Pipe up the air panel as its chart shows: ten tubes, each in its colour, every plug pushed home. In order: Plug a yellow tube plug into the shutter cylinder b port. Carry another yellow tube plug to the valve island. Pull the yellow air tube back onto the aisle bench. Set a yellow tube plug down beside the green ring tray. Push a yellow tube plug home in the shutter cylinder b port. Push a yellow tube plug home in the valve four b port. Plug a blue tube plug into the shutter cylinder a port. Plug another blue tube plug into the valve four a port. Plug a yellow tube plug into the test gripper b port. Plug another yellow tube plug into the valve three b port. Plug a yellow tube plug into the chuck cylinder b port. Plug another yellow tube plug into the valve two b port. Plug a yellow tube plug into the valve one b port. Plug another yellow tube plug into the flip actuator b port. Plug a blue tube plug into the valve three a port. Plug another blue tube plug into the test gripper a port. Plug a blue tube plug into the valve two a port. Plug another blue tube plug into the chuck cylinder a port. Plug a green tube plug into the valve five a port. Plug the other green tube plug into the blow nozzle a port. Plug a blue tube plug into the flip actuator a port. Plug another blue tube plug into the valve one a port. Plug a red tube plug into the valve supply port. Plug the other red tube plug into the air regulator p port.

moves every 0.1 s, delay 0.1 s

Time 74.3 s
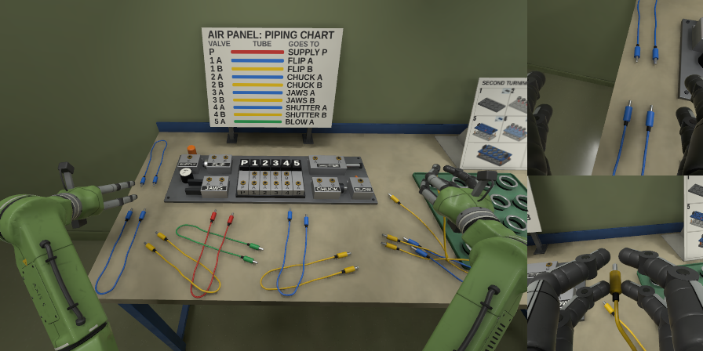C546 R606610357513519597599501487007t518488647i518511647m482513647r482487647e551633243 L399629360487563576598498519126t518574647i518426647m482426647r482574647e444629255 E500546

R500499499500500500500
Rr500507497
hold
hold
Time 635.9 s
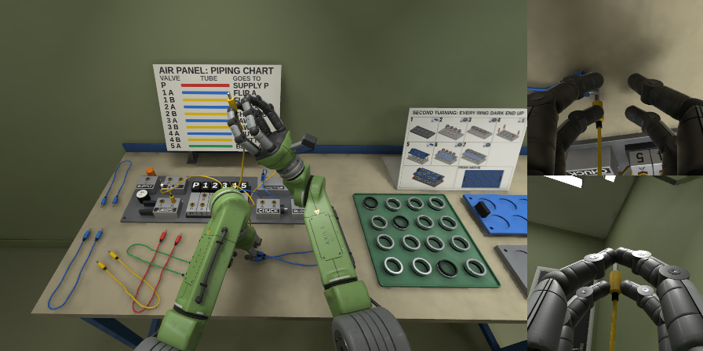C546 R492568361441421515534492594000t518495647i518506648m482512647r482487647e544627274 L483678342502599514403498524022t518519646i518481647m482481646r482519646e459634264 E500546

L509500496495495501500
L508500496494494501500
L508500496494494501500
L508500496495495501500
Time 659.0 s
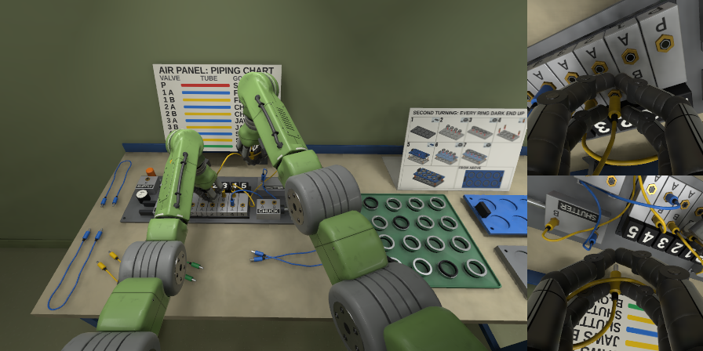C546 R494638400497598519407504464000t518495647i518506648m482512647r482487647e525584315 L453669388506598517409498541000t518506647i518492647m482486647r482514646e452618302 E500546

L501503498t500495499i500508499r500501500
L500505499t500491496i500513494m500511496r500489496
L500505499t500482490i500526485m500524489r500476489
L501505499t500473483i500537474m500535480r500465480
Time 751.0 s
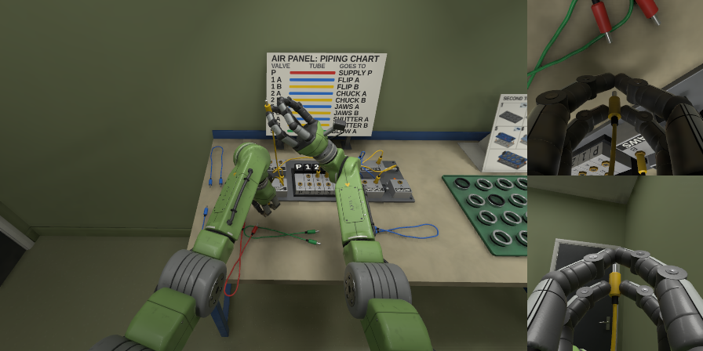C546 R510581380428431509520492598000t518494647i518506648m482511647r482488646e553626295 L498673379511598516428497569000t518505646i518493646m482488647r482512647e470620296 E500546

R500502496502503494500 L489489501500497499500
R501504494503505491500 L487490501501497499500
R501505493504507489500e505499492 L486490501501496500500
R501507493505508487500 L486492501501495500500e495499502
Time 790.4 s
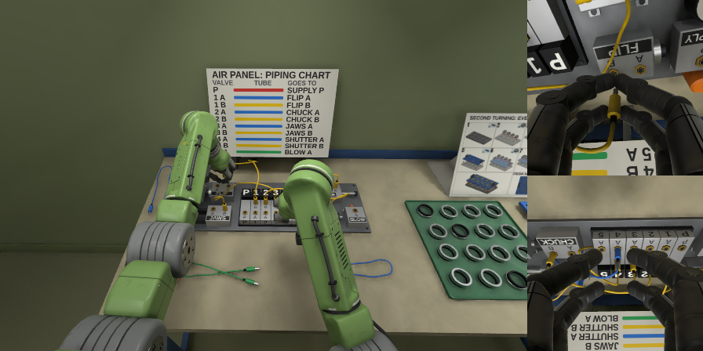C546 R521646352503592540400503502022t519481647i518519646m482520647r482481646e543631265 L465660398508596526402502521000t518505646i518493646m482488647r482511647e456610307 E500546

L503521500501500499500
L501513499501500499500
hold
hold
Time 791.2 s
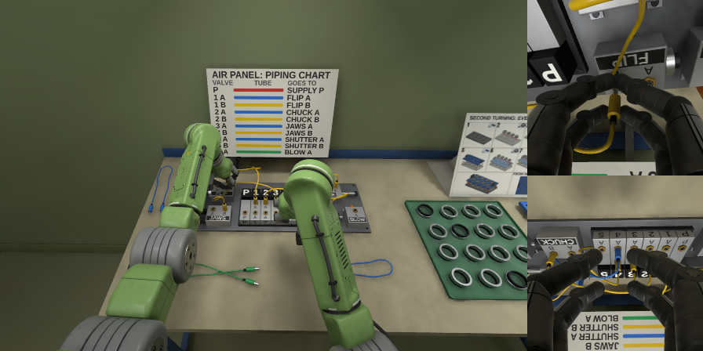C546 R521646352503592540400503502022t519481647i518519646m482520647r482481646e543631265 L466667399509596527402503521000t518505646i518493646m482488647r482511647e457614307 E500546

hold
L499500499
L499500500
L500502500
L500503499
L500505499
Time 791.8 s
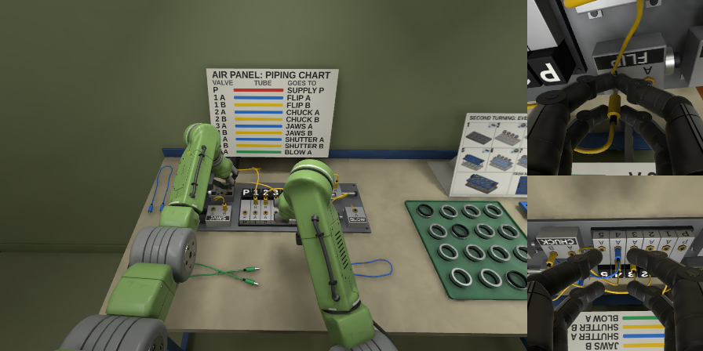C546 R521646352503592540400503502022t519481647i518519646m482520647r482481646e543631265 L466667399509596527402503521000t518505646i518493646m482488647r482511647e457614307 E500546

L500504499
L500504498
L500503498
L500503498
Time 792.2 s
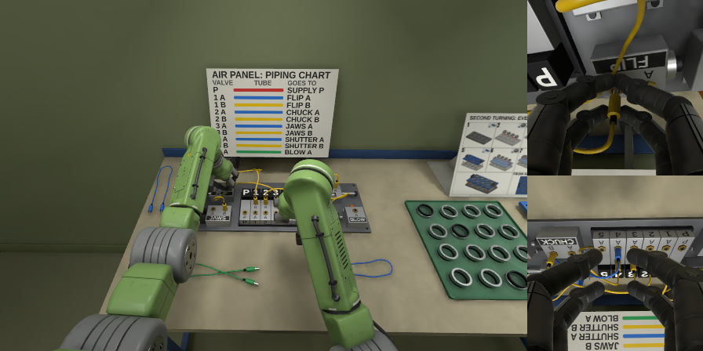C546 R521646352503592540400503502022t519481647i518519646m482520647r482481646e543631265 L466669399509596527402503521000t518505646i518493646m482488647r482511647e457614307 E500546

hold
L500502498
hold
hold
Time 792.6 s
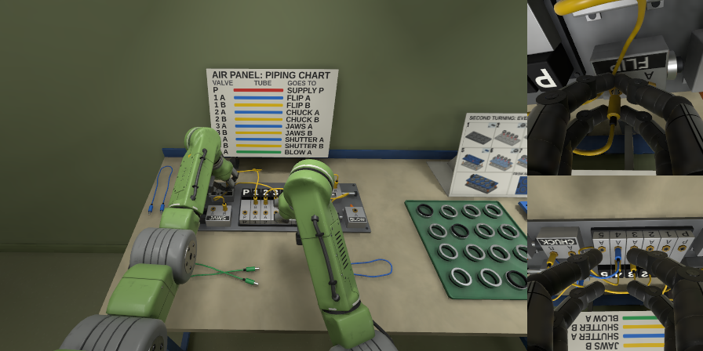C546 R521646352503592540400503502022t519481647i518519646m482520647r482481646e543631265 L466670399509596528402503521000t518505646i518493646m482488647r482510646e457615307 E500546

L500500498
L500498498
L501498500
L501499502
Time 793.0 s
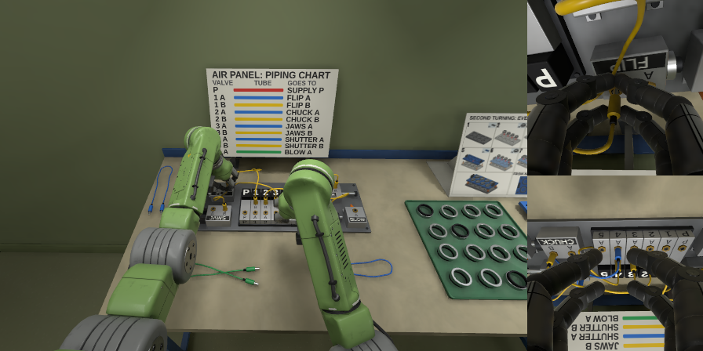C546 R521646352503592540400503502022t519481647i518519646m482520647r482481646e543631265 L466669399509596527402503521000t518505646i518493646m482488647r482510647e457614307 E500546

L501501501
L501502499
L500504498
L500505498
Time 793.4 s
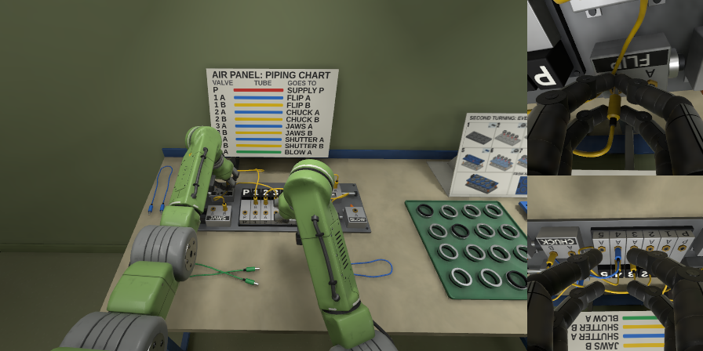C546 R521646352503592540400503502022t519481647i518519646m482520647r482481646e543631265 L466670400509596528402503521000t518505646i518493646m482488647r482510646e457614308 E500546

L500506498
L500506498
hold
hold
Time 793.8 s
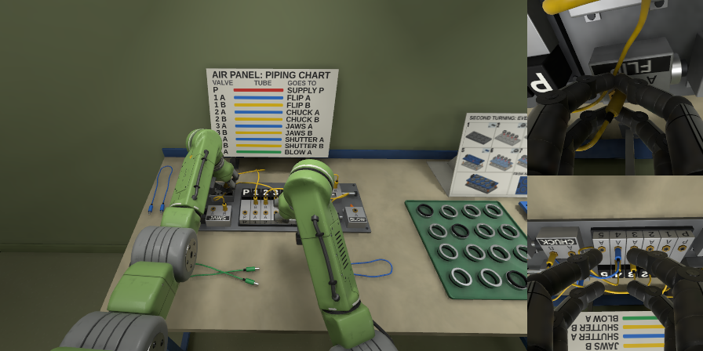C546 R521646352503592540400503502022t519481647i518519646m482520647r482481646e543631265 L466672400509596527402503521000t518505646i518493646m482493645r482506645e457614307 E500546

R500499498
hold
hold
hold
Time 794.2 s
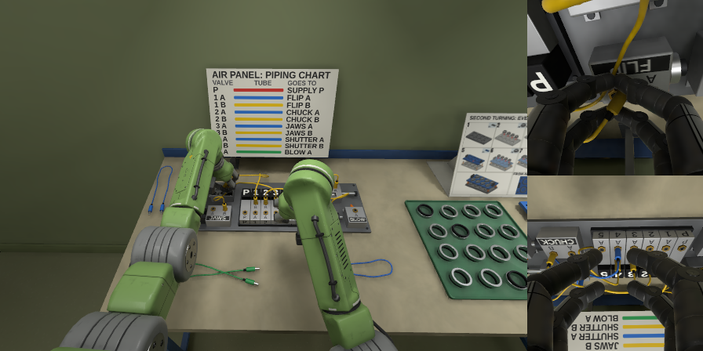C546 R521646352503592540400503502022t519481647i518519646m482520647r482481646e543631265 L466672400509596527402503521000t518505646i518493646m482493645r482506645e457614307 E500546

hold
hold
hold
hold
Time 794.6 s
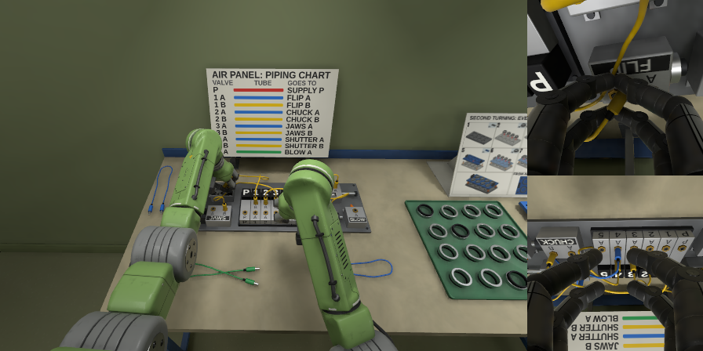C546 R521646352503592540400503502022t519481647i518519646m482520647r482481646e543631265 L466672400509596527402503521000t518505646i518493646m482493645r482506645e457614307 E500546

L499499498500501501500
L499498498500502501500
L498497498500504502500
L497496497500505502500
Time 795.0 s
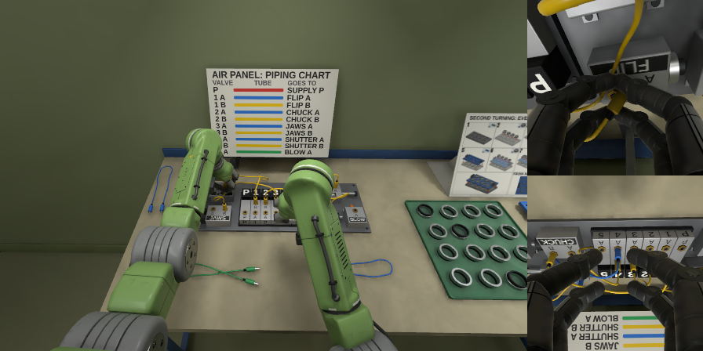C546 R521646352503592540400503502022t519481647i518519646m482520647r482481646e543631265 L466672400509596527403502523000t518505646i518493646m482493645r482506645e457614307 E500546

L497496497499505502500
L497498496499504502500
L497498496499503502500
L497498496499503501500
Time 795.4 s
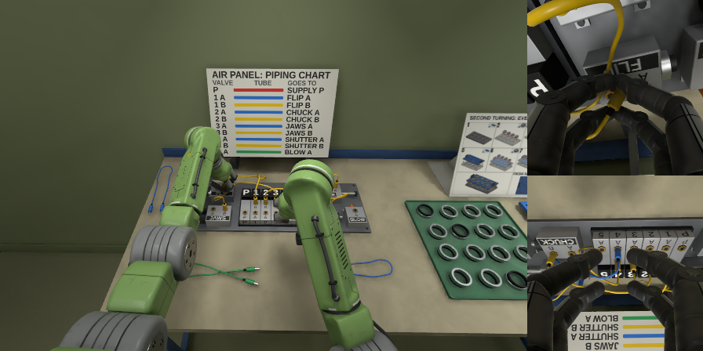C546 R521646352503592540400503502022t519481647i518519646m482520647r482481646e543631265 L464671399507596525404500529000t518505646i518493646m482493645r482506645e457614308 E500546

L497498497499503501500
L497498497
L497499496500501501500
L498499497
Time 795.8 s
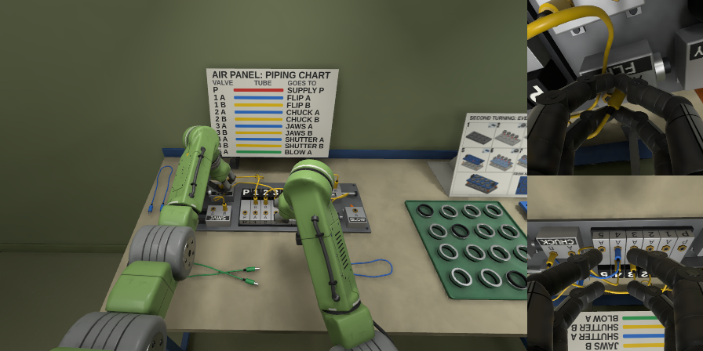C546 R521646352503592540400503502022t519481647i518519646m482520647r482481646e543631265 L463670398507597524405499532000t518505646i518493646m482493645r482506645e456614308 E500546

L499499498
hold
hold
hold
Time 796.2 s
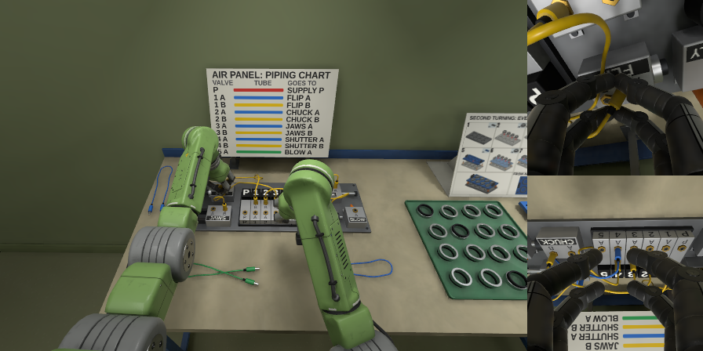C546 R521646352503592540400503502022t519481647i518519646m482520647r482481646e543631265 L462670398506597524405498532000t518505646i518493646m482493645r482506645e456614307 E500546

hold
Lt500498499i500504498m500502499r500499499
Lt500503500i500499499m500498500r500503500
Lt500509500i500493500m500493501r500508501
Lt500510501i500491501m500491502r500509502
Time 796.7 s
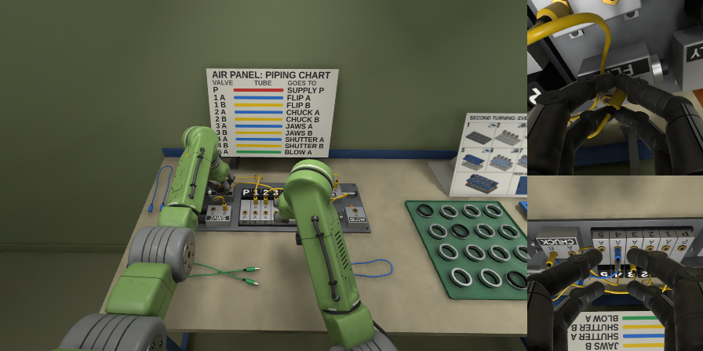C546 R521646352503592540400503502022t519481647i518519646m482520647r482481646e543631265 L462670398506597524405498532000t518507646i518493645m482492645r482507645e456614307 E500546

hold
Lr500504501
Lt500501500
hold
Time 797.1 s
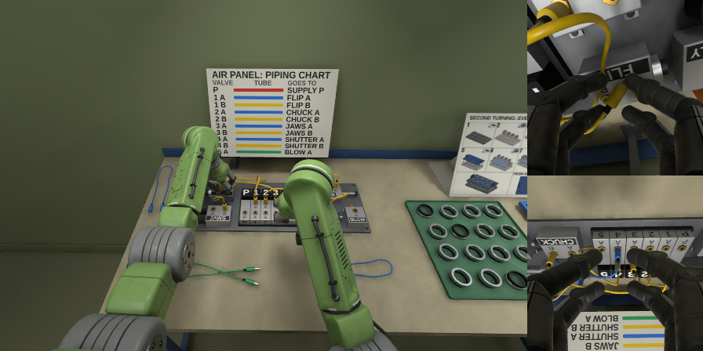C546 R521646352503592540400503502022t519481647i518519646m482520647r482481646e543631265 L462670398506597524405498532015t518516647i518485646m482484647r482515647e456614307 E500546

hold
hold
L500499499499503500500
L499498499499505500500
L499498500499507501500
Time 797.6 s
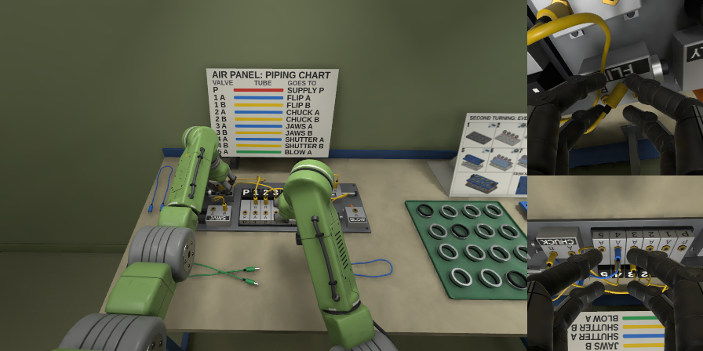C546 R521646352503592540400503502022t519481647i518519646m482520647r482481646e543631265 L462670398507597523406498534016t518516647i518484646m482484647r482516647e456614308 E500546

L499499501498509501500
L499499501498511501500
L499498501498511501500
L499499501498510501500
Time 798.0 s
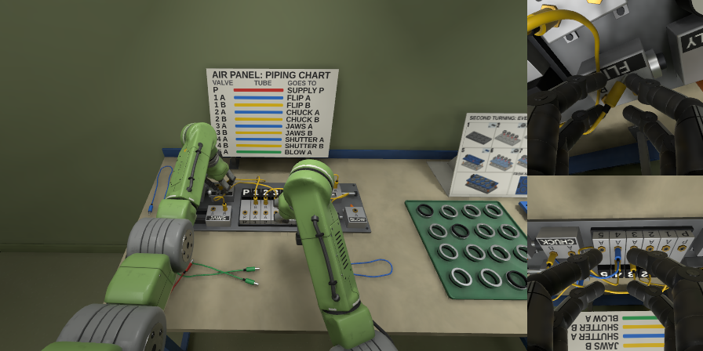C546 R521646352503592540400503502022t519481647i518519646m482520647r482481646e543631265 L462670399508598520411498545016t518516647i518484646m482484647r482516647e455611310 E500546

L499498501499510501500
L499499500499510501500
L500499501499510501500
L500499501499510501500
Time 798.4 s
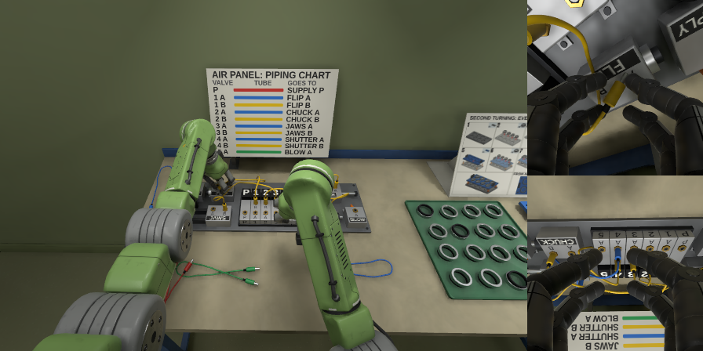C546 R521646352503592540400503502022t519481647i518519646m482520647r482481646e543631265 L461670400510598516419498558016t518516647i518484646m482484647r482516647e455607314 E500546

L500500501499510501500
L500499501499510501500
L500499500499510501500
L500499500500508500500
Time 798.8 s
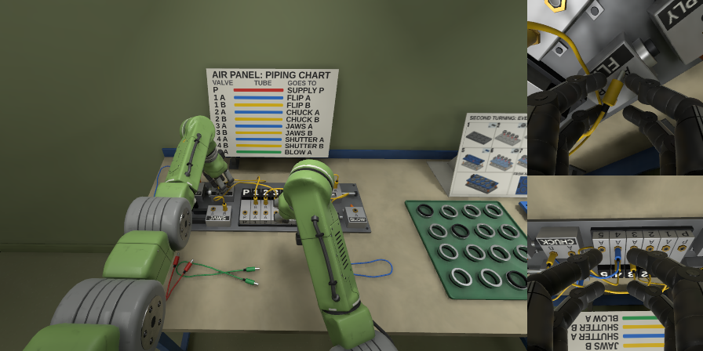C546 R521646352503592540400503502022t519481647i518519646m482520647r482481646e543631265 L461670402511599513428498570016t518516647i518484646m482484647r482516647e455603317 E500546

L500500499500505500500
hold
L500499498500501500500
hold
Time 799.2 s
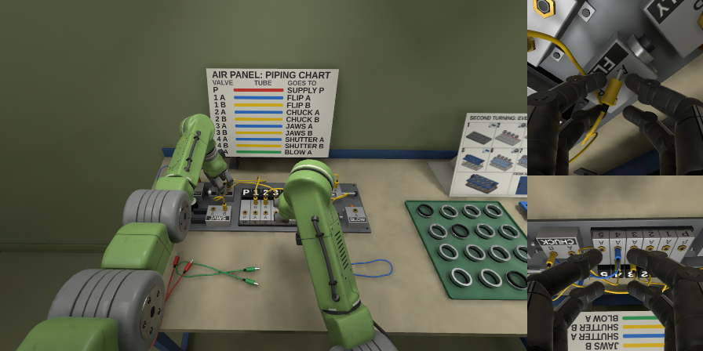C546 R521646352503592540400503502022t519481647i518519646m482520647r482481646e543631265 L461670403511599512434499575016t518516647i518484646m482484647r482516647e454601319 E500546

hold
hold
L501499496500501500500t500502500i500497500m500497500r500503500
L501500495500502500500t500503500
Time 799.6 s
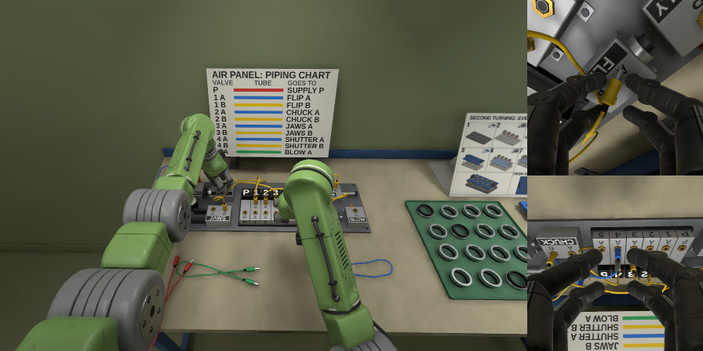C546 R521646352503592540400503502022t519481647i518519646m482520647r482481646e543631265 L461670403511599512435499576016t518516647i518484646m482484647r482516647e454601319 E500546

L500500493500503500500i500497500
L500500492500504500500
L499500492500505500500
L499500493500506500500
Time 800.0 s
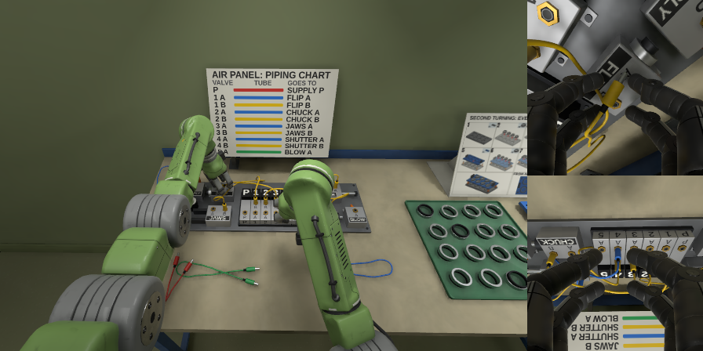C546 R521646352503592540400503502022t519481647i518519646m482520647r482481646e543631265 L461670401512599511438499578022t518519647i518481646m482481647r482519647e454603317 E500546

L498500495500506500500
L497499497500506500500
L495499498500505500500
L495498498500504500500
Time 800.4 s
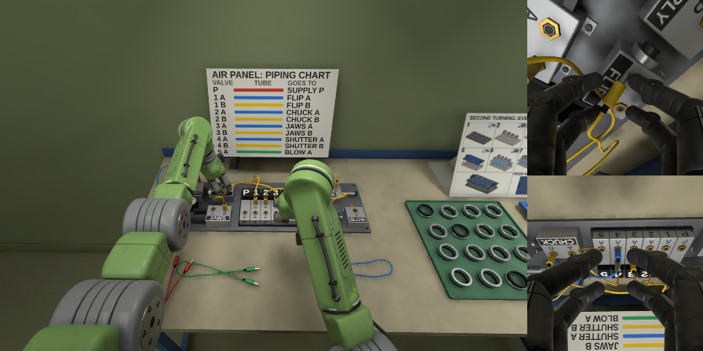C546 R521646352503592540400503502022t519481647i518519646m482520647r482481646e543631265 L460671400513599510445499583023t518519647i518481646m482481647r482519647e453604317 E500546

L495498498
L496498498500502500500
hold
hold
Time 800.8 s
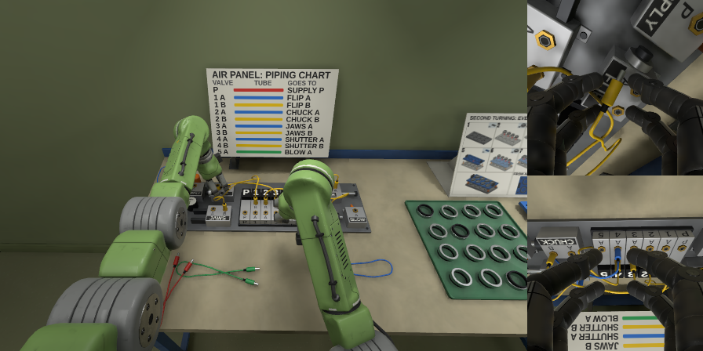C546 R521646352503592540400503502022t519481647i518519646m482520647r482481646e543631265 L458671400513599509449499586023t518519647i518481646m482481647r482519647e452604317 E500546

hold
L501499498501501500500
L501499497501503500500
L500499496501505500500
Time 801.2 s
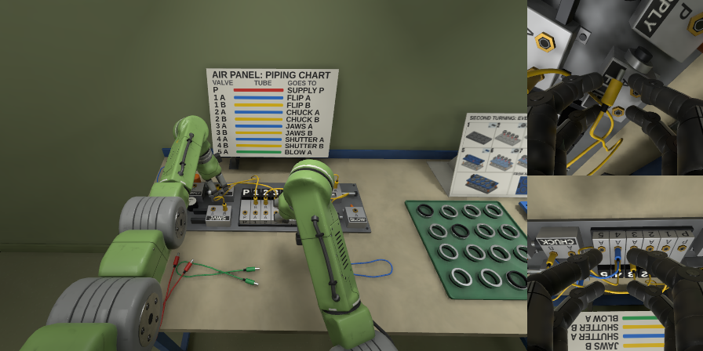C546 R521646352503592540400503502022t519481647i518519646m482520647r482481646e543631265 L458671400513599510449499586023t518519647i518481646m482481647r482519647e452604317 E500546

L500499495500506499500
L501500495500505499500
L501500495500505499500
L501500495501505499500
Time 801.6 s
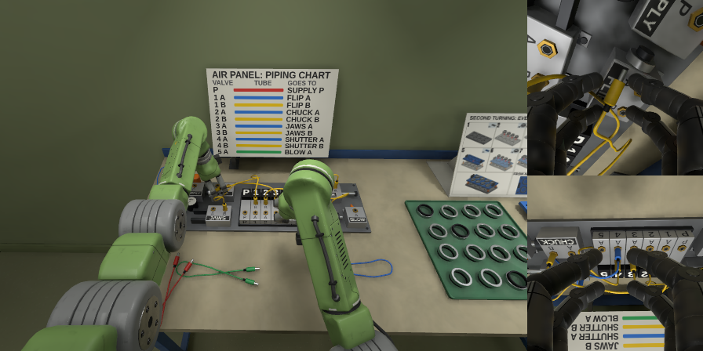C546 R521646352503592540400503502022t519481647i518519646m482520647r482481646e543631265 L458671399515598509456498590023t518519647i518481646m482481647r482519647e452605316 E500546

L500499496501505499500
L500499496500506499500
L500499496500506499500
L501500496500504499500
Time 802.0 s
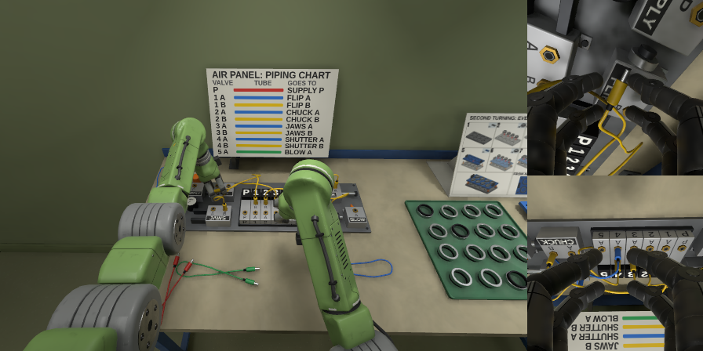C546 R521646352503592540400503502022t519481647i518519646m482520647r482481646e543631265 L458671398517598508463498593023t518519647i518481646m482481647r482519647e451606315 E500546

L501499497500503500500
L500499498500502500500
L500499498
hold
